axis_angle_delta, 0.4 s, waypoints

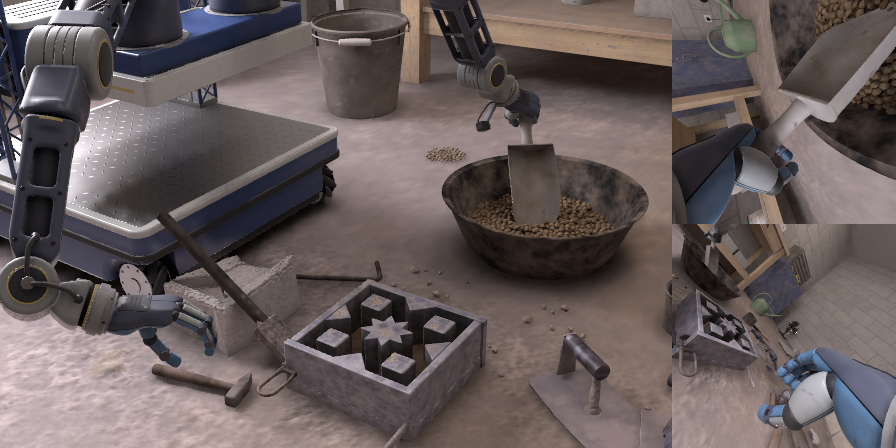R 648 -506 198, 36 31 -88, 67 58 47, 40, tips 12 13 104, 18 66 105, 3 66 105, -10 67 102. L 645 473 196, -44 55 -71, -83 -56 8, 0, tips 13 -37 101, 14 -56 106, 5 -29 61, -8 -28 58. Camera 1355 -1100 830, -54 71 -45, 80 59 -4

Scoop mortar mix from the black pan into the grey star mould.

right position: 0.0 0.0 0.0; gripper: 4.0; thumb: 0.0 0.0 0.0; index: 0.0 0.0 0.0; middle: 0.0 0.0 0.0; ring: 0.0 0.0 0.0
left position: 1.9 -2.6 -3.4; rotation: -0.79 -0.61 -0.07 8.4; thumb: 0.4 -2.6 -1.4; index: 0.5 2.8 -1.5; middle: 0.0 -0.4 -0.3; ring: 0.0 -0.4 -0.6
